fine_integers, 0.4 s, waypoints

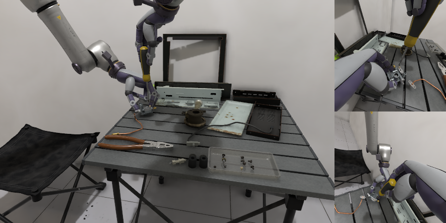R 589 22 191, -2 11 -99, 32 94 10, 14, tips 13 36 136, 24 69 138, 5 64 137, -11 28 71. L 602 62 23, -30 -55 -78, -88 48 0, 31, tips 16 -29 136, 24 -73 137, 6 -78 137, -11 -28 70. Camera 145 -487 320, 66 63 -40, 69 -72 -1
58866,2174,19096,-5084,-30554,-1678,1405,1301,3597,13635,2405,6923,13828,550,6382,13718,-1099,2763,7071,60180,6219,2306,12911,-21681,4494,3060,1635,-2870,13617,2446,-7322,13686,550,-7837,13728,-1102,-2797,7043

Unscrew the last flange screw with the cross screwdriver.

58755,1932,19342,-9139,-29495,-2056,0,1594,5526,13030,2307,5055,13141,550,6054,13571,-1090,2801,7112,59977,6115,1798,12896,-21708,4450,1524,1232,-4961,13013,2548,-6848,13565,450,-6233,13120,-1097,-2846,7055
